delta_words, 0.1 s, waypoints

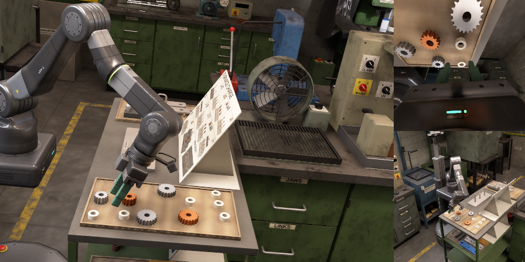R -126 664 1009, -41 91 -9, 21 0 -98, 44. Base. Camera 737, 5 41 91, 99 -13 0

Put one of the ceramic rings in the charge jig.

R right 6 down 6 B501499499
